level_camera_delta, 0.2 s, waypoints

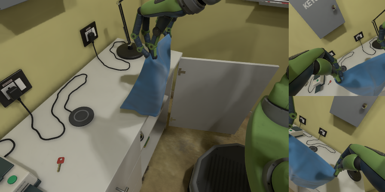R 86 301 600, -16 98 -9, -96 -13 26, 0, tips 8 39 145, 16 47 143, 5 48 144. L 16 247 403, -16 98 7, 90 17 -40, 0, tips 11 -30 146, 24 -40 143, 5 -46 145. Camera 1379, 0 72 70, 100 0 0

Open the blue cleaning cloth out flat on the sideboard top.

R522455515513517500500t510532494i502482491m500489494 L500500500t505464494i493517489m500514493
